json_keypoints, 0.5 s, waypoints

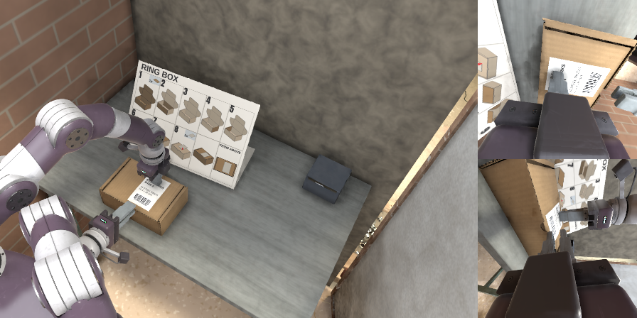R 414 70 971, 97 2 -25, 25 0 97, 13. L 542 70 957, 2 0 -100, -100 -3 -2, 0. Base. Camera -23 -430 2056, 56 24 -79, 49 -87 9
{"right": {"points": [297.8, 68.0, 1000.0, 410.1, 70.2, 954.4, 418.2, 70.3, 986.6]}, "left": {"points": [539.5, 70.0, 1077.3, 532.1, 69.7, 957.2, 552.1, 70.2, 957.6]}, "base": [0.0, 0.0, 0.000]}

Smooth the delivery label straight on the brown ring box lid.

{"right": {"points": [324.2, 22.6, 1026.4, 433.3, 25.6, 973.7, 443.5, 25.9, 1005.3]}, "left": {"points": [539.6, 70.2, 1074.5, 532.0, 69.8, 954.3, 552.0, 70.3, 954.7]}, "base": [0.1, 0.0, 0.000]}
